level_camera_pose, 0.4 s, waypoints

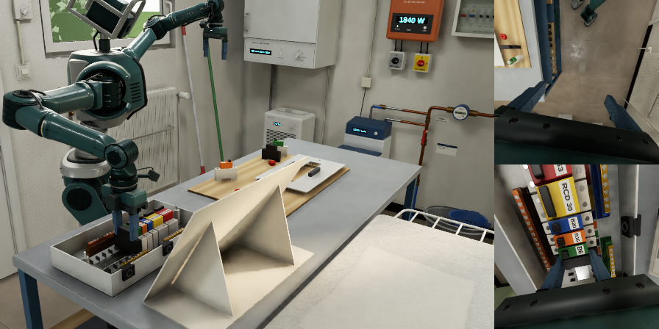R -283 558 1023, 0 100 0, 84 0 -55, 44. L -133 232 2042, 0 100 0, -70 0 72, 110. Base. Camera 624, 1 34 94, 100 -4 0
R429640506500600500584500445044 L467558760500600500430500572110 B500500500

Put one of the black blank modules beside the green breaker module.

R429642506500600500584500446032
